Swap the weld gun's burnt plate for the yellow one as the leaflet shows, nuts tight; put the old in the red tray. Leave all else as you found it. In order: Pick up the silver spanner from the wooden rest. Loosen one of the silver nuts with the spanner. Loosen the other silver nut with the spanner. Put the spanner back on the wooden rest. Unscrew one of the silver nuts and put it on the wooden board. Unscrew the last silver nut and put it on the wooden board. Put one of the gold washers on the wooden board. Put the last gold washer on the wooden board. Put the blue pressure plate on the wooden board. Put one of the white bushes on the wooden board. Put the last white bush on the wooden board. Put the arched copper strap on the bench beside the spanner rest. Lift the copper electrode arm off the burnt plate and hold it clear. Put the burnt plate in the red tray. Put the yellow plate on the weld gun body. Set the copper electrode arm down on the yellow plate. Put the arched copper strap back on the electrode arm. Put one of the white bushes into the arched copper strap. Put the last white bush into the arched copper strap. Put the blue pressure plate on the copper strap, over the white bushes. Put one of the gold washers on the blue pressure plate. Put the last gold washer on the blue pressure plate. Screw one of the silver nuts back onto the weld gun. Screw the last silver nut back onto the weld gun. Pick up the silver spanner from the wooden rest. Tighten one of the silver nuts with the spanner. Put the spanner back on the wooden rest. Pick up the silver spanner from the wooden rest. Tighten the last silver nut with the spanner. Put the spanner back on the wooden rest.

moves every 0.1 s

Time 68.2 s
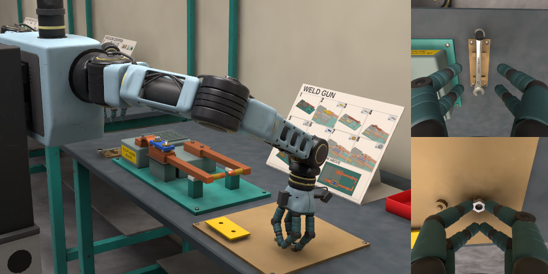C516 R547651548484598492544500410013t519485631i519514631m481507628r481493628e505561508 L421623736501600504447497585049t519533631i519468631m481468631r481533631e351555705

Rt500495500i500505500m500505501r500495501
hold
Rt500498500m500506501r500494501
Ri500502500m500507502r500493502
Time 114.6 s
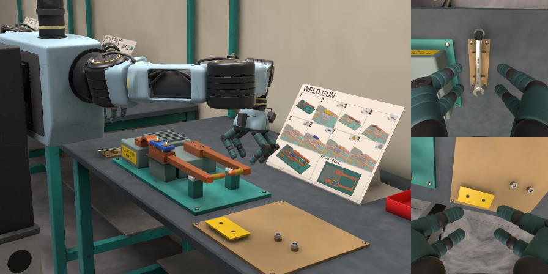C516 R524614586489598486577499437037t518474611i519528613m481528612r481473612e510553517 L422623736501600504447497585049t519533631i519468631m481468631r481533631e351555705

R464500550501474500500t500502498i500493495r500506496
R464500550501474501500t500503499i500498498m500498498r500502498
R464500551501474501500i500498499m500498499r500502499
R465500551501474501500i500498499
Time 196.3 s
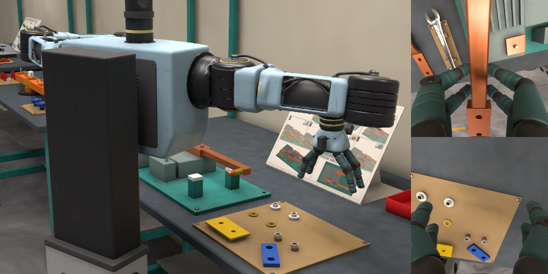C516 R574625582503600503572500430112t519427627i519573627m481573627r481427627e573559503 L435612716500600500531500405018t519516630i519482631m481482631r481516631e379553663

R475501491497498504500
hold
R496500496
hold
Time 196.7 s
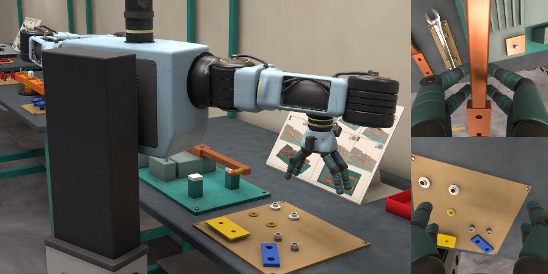C516 R568625580500600500573500432112t519427627i519573627m481573627r481427627e573559503 L435612716500600500531500405018t519516630i519482631m481482631r481516631e379553663

hold
R500500497
hold
hold
R500500497
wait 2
B499503498
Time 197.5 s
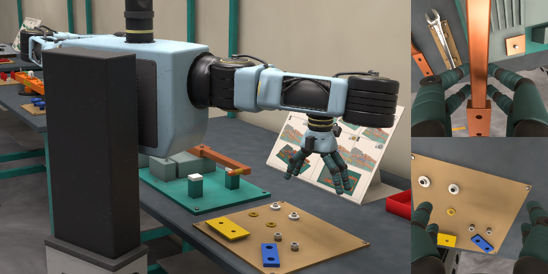C516 R568625580500600500573500432112t519427627i519573627m481573627r481427627e573559503 L435612716500600500531500405018t519516630i519482631m481482631r481516631e379553663

B496511492
B493523484
R497499498 B489536476
B486547470
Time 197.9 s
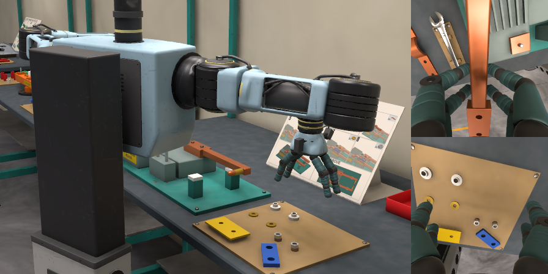C516 R559626577499600500569501428112t519427627i519573627m481573627r481427627e562559501 L434612720500600500526500403018t519516630i519482631m481482631r481516631e375553669

B483554465
B482559461
B482561459
B483561460
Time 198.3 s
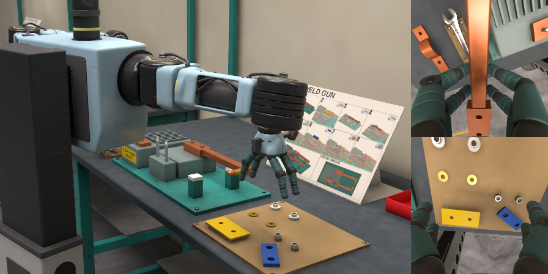C516 R534625575500600500560500420112t519427627i519573627m481573627r481427627e531559498 L427612731500600500514500401018t519516630i519482631m481482631r481516631e364553686

B484557462
B485551466
B487542472
B490531479
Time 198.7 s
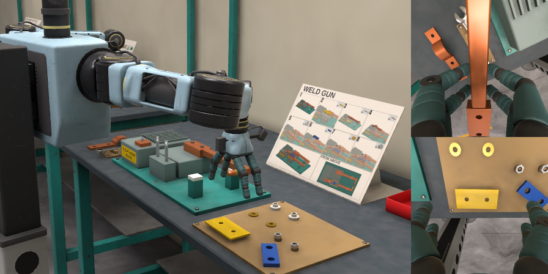C516 R516625575500600500553500415112t519427627i519573627m481573627r481427627e504559499 L423613741500600500505500400018t519516630i519482631m481482631r481516631e357553703

B494519487
hold
hold
hold
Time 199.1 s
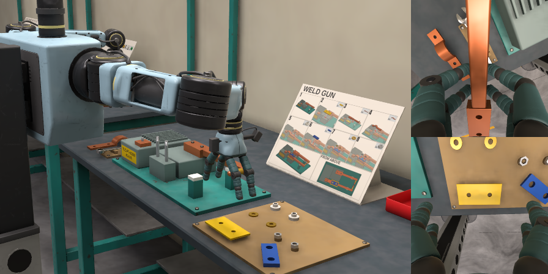C516 R514626574499600500551500414112t519427627i519573627m481573627r481427627e497559499 L424612742500600500504500400018t519516630i519482631m481482631r481516631e355553707

hold
hold
hold
hold
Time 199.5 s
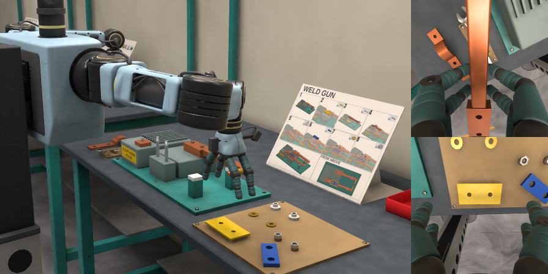C516 R513625575500600500551500414112t519427627i519573627m481573627r481427627e498559500 L423612742500600500504500400018t519516630i519482631m481482631r481516631e355553706

hold
Lm500533481
hold
hold
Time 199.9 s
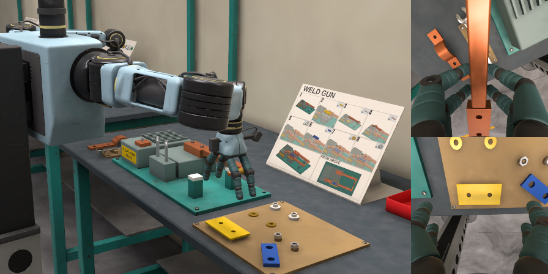C516 R514626575500600500551500414112t519427627i519573627m481573627r481427627e498559500 L424612742500600500504500400018t519516630i519482631m481483631r481516631e355553706

hold
hold
R500508497
R500518497
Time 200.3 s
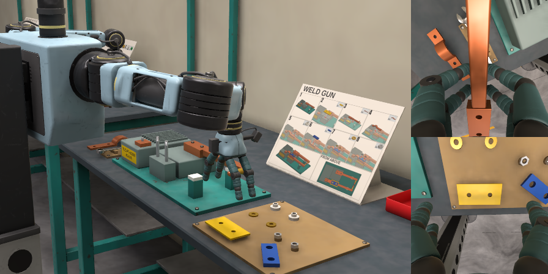C516 R513627575500600500551500414112t519427627i519573627m481573627r481427627e498559500 L423612742500600500504500400018t519516630i519482631m481483631r481516631e355553706

R500530497
R499538498
R499537498
R499530498
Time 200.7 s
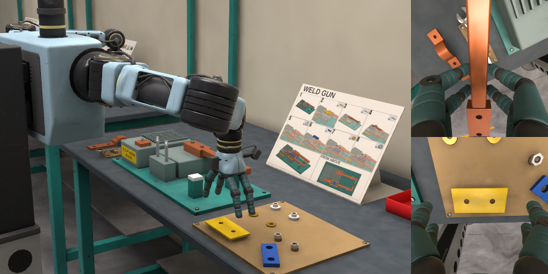C516 R513638575499600500551500414112t519427627i519573627m481573627r481427627e500560502 L423612742500600500504500400018t519516630i519482631m481483631r481516631e355553706

R499518497
hold
hold
hold
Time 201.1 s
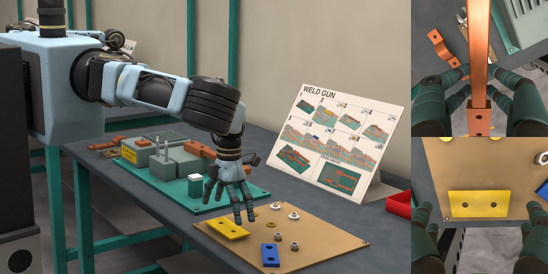C516 R513642575500600500551500414112t519427627i519573627m481573627r481427627e500561503 L423612742500600500504500400018t519516630i519482631m481483631r481516631e355553706

hold
R500507498
R500515498
R500523498
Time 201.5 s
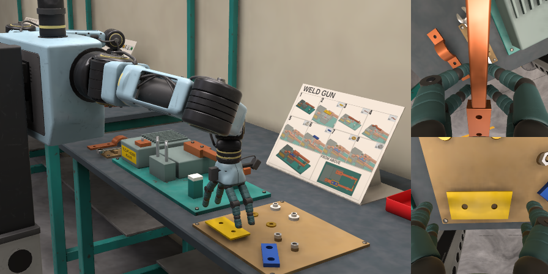C516 R513645575500600500551500414112t519427627i519573627m481573627r481427627e501562503 L423612742500600500504500400018t519516630i519482631m481483631r481516631e355553706

R500526498
R500523498
R500519497t500504503i500494503m500495503r500505503
R499512497
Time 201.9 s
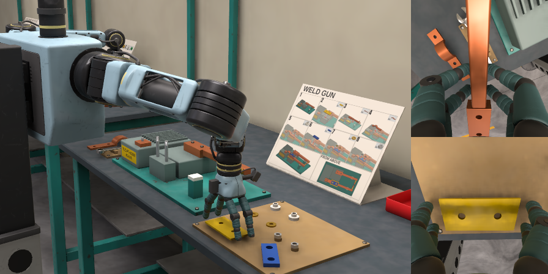C516 R513652575499600500551500414112t519429628i519571628m481571628r481429628e503563506 L424612742500600500504500400018t519516630i519482631m481483631r481516631e355553706

Rt500505503m500495503r500505503
Rt500507502i500496502m500495502r500506502
Rt500507501i500496501m500495501r500506501
Rm500495501r500505501
Rt500501501i500497501m500497501
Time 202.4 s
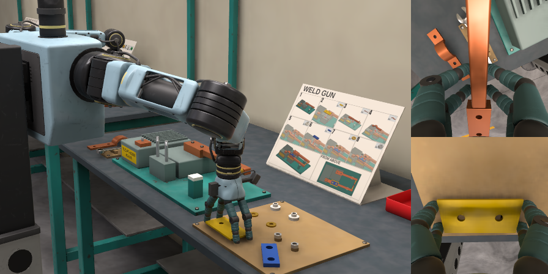C516 R513653575500600500551500414112t519436630i519567630m481566630r481435630e503564506 L423612742500600500504500400018t519516630i519482631m481483631r481516631e355553706

Rt500506502i500489504m500489504r500509503
Rt500512504i500480506m500481506r500518505
Rt500517504i500474506m500475506r500524506
R500499498i500475505r500524505
R500496498
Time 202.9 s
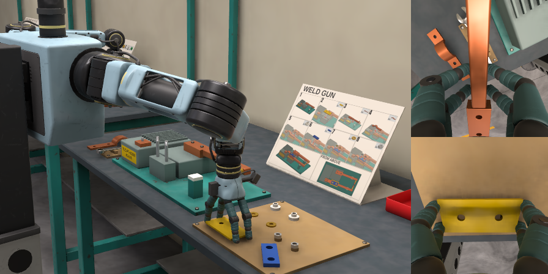C516 R513653575500600500551500414112t519437631i519565631m481565631r481437631e503564506 L423612742500600500504500400018t519516630i519482631m481483631r481516631e355553706

R500490498
R500478498m500476505
R499465497
R499448497
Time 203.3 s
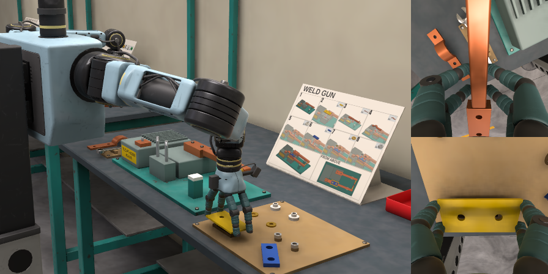C516 R513647575500600500551500414112t519437631i519565631m481565631r481437631e501562504 L424612742500600500504500400018t519516630i519482631m481483631r481516631e355553706

R499435499500501500500
R496428506
R490429517
R482443534e524490529 Le502499500
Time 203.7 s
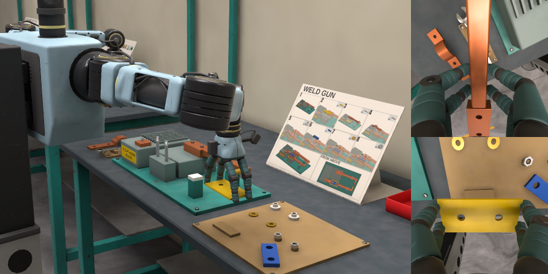C516 R512625577500600501551501414112t519437631i519565631m481565631r481437631e499559501 L423612742500600500504500400018t519516630i519482631m481483631r481516631e355553706

R475461551500499500500e536491549
R469479563e542491567
R466490568e539492579
R464496570500499501500e532492585
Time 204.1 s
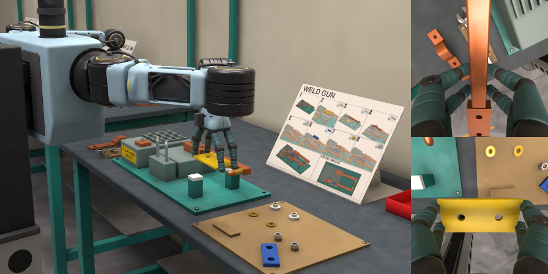C516 R504615596501600500551500414112t519437631i519565631m481565631r481437631e512556520 L424612742500600500504500400018t519516630i519482631m481483631r481516631e355553706

R463498570
R463499570
R463499571
R463499571
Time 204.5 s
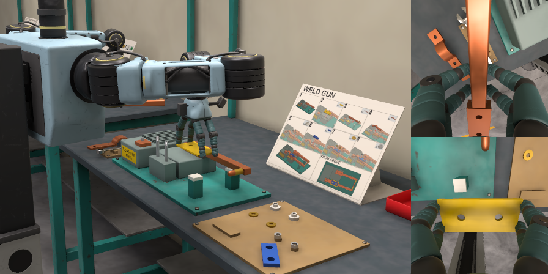C516 R492615620500600499552499415112t519437631i519565631m481565631r481437631e518555548 L423612742500600500504500400018t519516630i519482631m481483631r481516631e355554706

R463499572502499500500
R463499572
R463499571
R463499569
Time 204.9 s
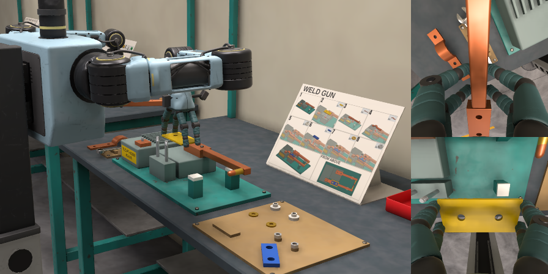C516 R481615645500600499553499415112t519437631i519565631m481565631r481437631e512555575 L424612742500600500504500400018t519516630i519482631m481483631r481516631e355554706

R465500566
R470503556
R476508544
R483511531
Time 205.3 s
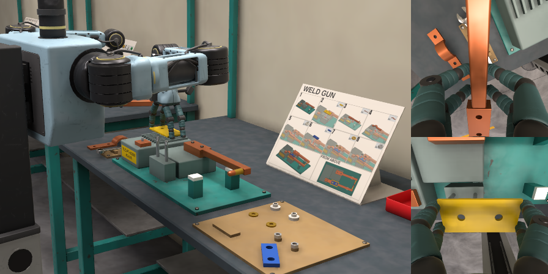C516 R471616665500600499553499415112t519437631i519565631m481565631r481437631e500556594 L423612742500600500504500400018t519516630i519482631m481483631r481516631e355554706

R488513522
R493509513
R496505505
hold
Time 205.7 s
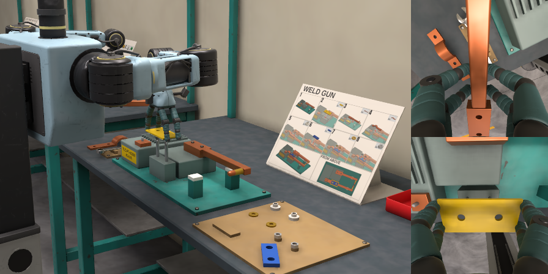C516 R468619672500600500553500415112t519437631i519565631m481565631r481437631e495558600 L424612742500600500504500400018t519516630i519482631m481483631r481516631e355554706

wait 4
R500498497
hold
hold
R499502497500499500500
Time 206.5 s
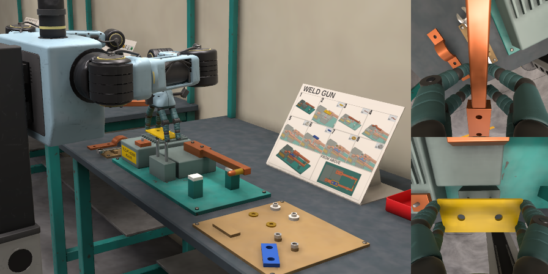C516 R468619672500600500553500415112t519437631i519565631m481565631r481437631e495558599 L423612742500600500504500400018t519516630i519482631m481483631r481516631e355554706

R498506497500498500500
R498508497
R499507497
R500506497
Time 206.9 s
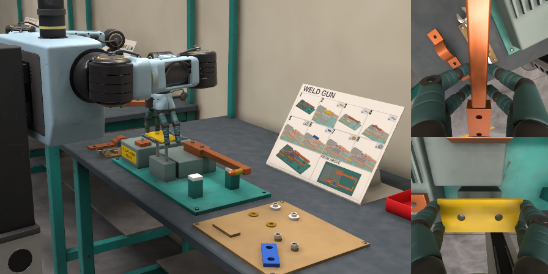C516 R468622672500600500554500416112t519437631i519565631m481565631r481437631e495560600 L423612742500600500504500400018t519516630i519482631m481483631r481516631e355554706

R500505497
hold
hold
hold
hold
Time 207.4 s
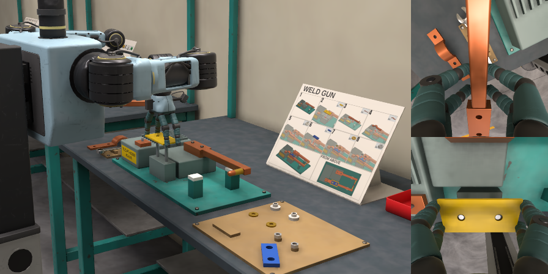C516 R468624672500600500554500416112t519437631i519565631m481565631r481437631e495560600 L423612742500600500504500400018t519516630i519482631m481483631r481516631e355554706

R499506497
R499514497
R499522497
R500525497
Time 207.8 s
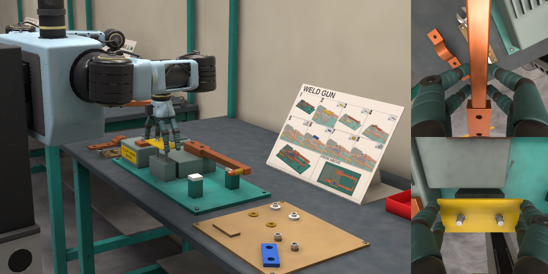C516 R468629672500600500554500416112t519437631i519565631m481565631r481437631e494562600 L423612742500600500504500400018t519516630i519482631m481483631r481516631e355554706

R500526497
R500526497
R499521497501500500500
R499515497t500512503i500482504m500483504r500517504
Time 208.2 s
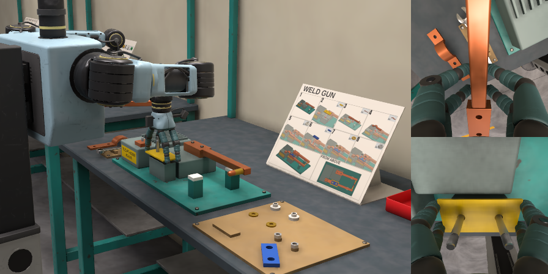C516 R468637672500600500554500416112t519437631i519565631m481565631r481437631e493567600 L423612742500600500504500400018t519516630i519482631m481483631r481516631e355554706

R499508497t500504501i500494502m500494502r500506502
Rt500499500i500501500m500501500r500499500
Rt500497500i500503499m500503499r500497499
Rt500495499i500504498m500505498r500495498
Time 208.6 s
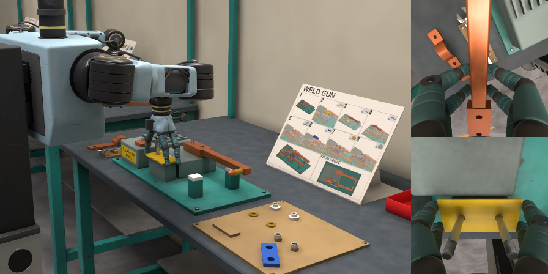C516 R467639672500600500554500416112t519434631i519567630m481567630r481434631e493568600 L423612742500600500504500400018t519516630i519482631m481483631r481516631e355554706

Rt500491495i500508495m500508495r500491495
Rt500493496i500506497m500506497r500493496
Rm500503498
R500497497i500501500
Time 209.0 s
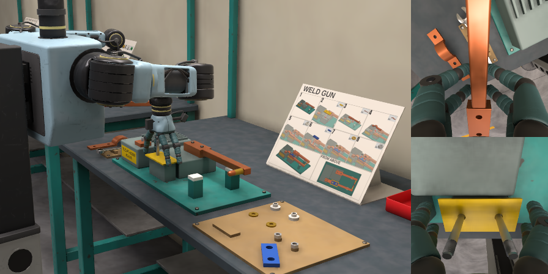C516 R467639672500600500554500416112t519427627i519574627m481573627r481427627e493568600 L423612742500600500504500400018t519516630i519482631m481483631r481516631e355554706

R500490497
R500481497
R500469497
R500460497
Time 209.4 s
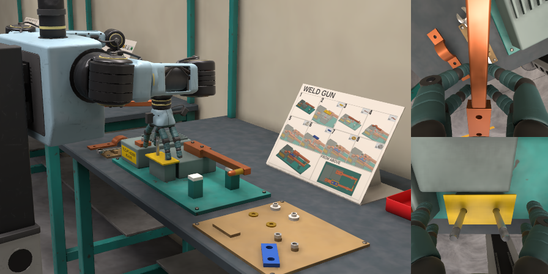C516 R468632672500600500554500416112t519427627i519573627m481573627r481427627e494565600 L423612742500600500504500400018t519516630i519482631m481483631r481516631e355554706

R500455497
R502454494
R514461479
R529471462
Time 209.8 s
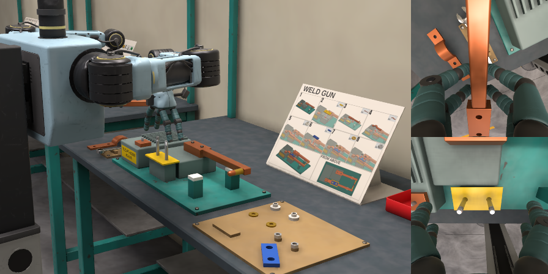C516 R470618669500600501554501416112t519427627i519573627m481573627r481427627e497559598 L423612742500600500504500400018t519516630i519482631m481483631r481516631e355554706

R542482448
R549491439 L502492494
R551497436 L506491486501501500500
R551500435e530498438 L513489476501502500500
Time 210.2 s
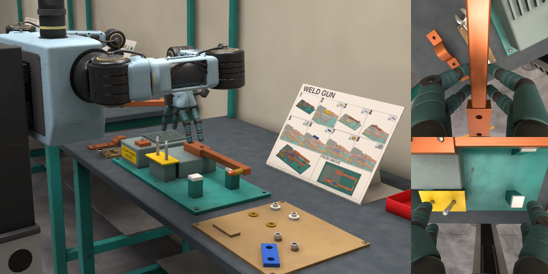C516 R485615651500600502554501416112t519427627i519573627m481573627r481427627e510556580 L425612740500600500503500400018t519516630i519482631m481482631r481516631e355554706

R551500436e524498436 L522489461500508500500
R551500435e518497434 L530490449500514500500
R551501435 L535492441500519500500
R551501435499501500500 L537493438500521500500
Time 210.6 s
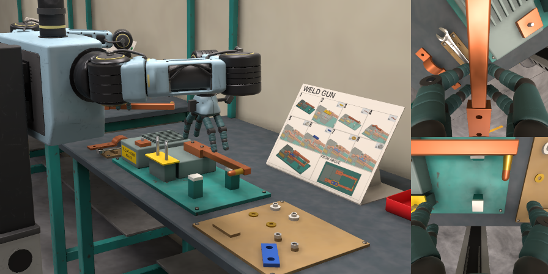C516 R502615631500600501554501416112t519427627i519573627m481573627r481427627e517555557 L434611725500600500488500401018t519516630i519482631m481483631r481516631e358552707

R551500436 L538493438500522500500e532492506
R551500436 L537494438500522500500e535489505
R551501436 L537494438500522500500e541489504
R551501436 L536494438500522500500e542492503
